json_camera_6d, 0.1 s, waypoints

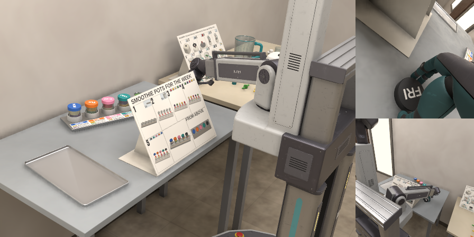R 32 -27 2126, -6 90 44, -61 31 -73, 60, tips 15 9 122, 24 85 123, 6 84 123, -8 32 78, -18 32 71. Base. Camera 914, 6 -90 -44
{"arm": {"position": [0.032, -0.027, 2.126], "rotation": [0.786, 0.313, -0.532, -0.614, 0.310, -0.726], "gripper": 0.060, "thumb": [0.015, 0.009, 0.122], "index": [0.024, 0.085, 0.123], "middle": [0.006, 0.084, 0.123], "ring": [-0.008, 0.032, 0.078], "little": [-0.018, 0.032, 0.071]}, "base": [0.000, 0.000, 0.000]}

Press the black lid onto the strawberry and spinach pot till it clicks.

{"arm": {"position": [0.032, -0.026, 2.126], "rotation": [0.786, 0.313, -0.532, -0.614, 0.309, -0.726], "gripper": 0.040, "thumb": [0.015, 0.012, 0.122], "index": [0.024, 0.078, 0.123], "middle": [0.006, 0.079, 0.123], "ring": [-0.008, 0.031, 0.078], "little": [-0.018, 0.032, 0.071]}, "base": [0.000, -0.001, 0.000]}
